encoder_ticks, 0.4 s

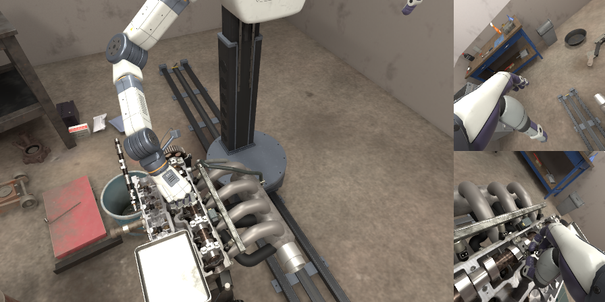R joints -11 49 1 81 77 -46 -47, 434 -480 735, -1 -1 -100, 90 43 -1, 3, tips 15 34 106, 19 59 107, 7 45 65, -10 42 58, -22 42 53. L joints 88 3 -49 77 40 -110 50, 625 -13 1258, 0 0 -100, -100 0 0, 96, tips 15 12 123, 21 -106 124, 4 -106 125, -13 -107 122, -28 -104 102. Torso joints 751. Base. Camera 920 -563 1474, -61 29 -74, 44 90 -1
1925,2608,2059,2974,2928,1525,1515,3,15,34,106,19,59,107,7,45,65,-10,42,58,-22,42,53,3052,2082,1493,2923,2505,801,2615,96,15,12,123,21,-106,124,4,-106,125,-13,-107,122,-28,-104,102,751,0,0,2048

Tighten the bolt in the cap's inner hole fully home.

1991,2620,2026,2899,3051,1420,1266,2,15,35,106,19,59,107,7,45,65,-10,42,58,-22,42,53,3052,2083,1494,2926,2506,799,2616,96,15,12,123,21,-106,124,4,-106,125,-13,-107,122,-28,-104,102,751,0,0,2048
